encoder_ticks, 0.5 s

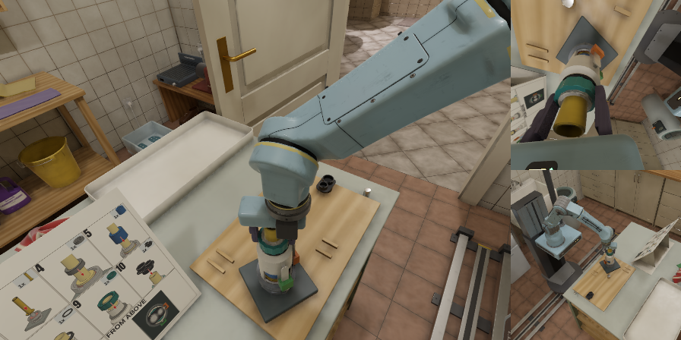R joints 9 33 27 102 -35 57 -109, 555 83 191, 0 0 -100, -87 -50 0, 53. Torso joints 555. Camera 411 306 603, 50 -54 -68, -79 -61 -9
2154,2424,2353,3213,1654,2702,810,53,555

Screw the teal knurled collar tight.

2122,2414,2315,3222,1688,2682,967,44,555
